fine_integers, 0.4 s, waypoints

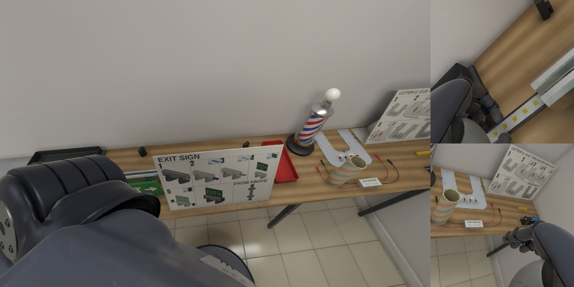R 459 -383 388, 0 0 -100, 100 0 0, 96, tips 15 -12 123, 21 106 124, 4 106 125, -13 107 122, -28 104 102. L 77 655 63, -14 -5 -99, -80 -59 15, 7, tips 18 -31 106, 18 -62 108, 6 -45 63, -10 -43 56, -22 -41 51. Base. Head 34 52. Camera 113 42 725, 51 34 -79, 56 -83 0
45902,-38255,38792,22219,22208,-2,9600,1496,-1196,12309,2111,10565,12424,395,10618,12530,-1254,10669,12163,-2815,10436,10223,7739,65506,6267,26955,-13704,-1599,680,1822,-3140,10627,1796,-6173,10825,623,-4467,6278,-986,-4282,5573,-2150,-4149,5092,0,0,0,5923,9069

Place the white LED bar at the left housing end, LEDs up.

45847,-38274,38751,22220,22209,0,9600,1493,-1192,12310,2112,10562,12425,393,10616,12531,-1256,10666,12164,-2816,10434,10224,9820,63071,6227,26907,-13666,-1634,0,1781,-3365,10484,1852,-5677,10552,623,-4470,6270,-1010,-4228,5605,-2077,-4064,5169,-2,0,1,5919,9069
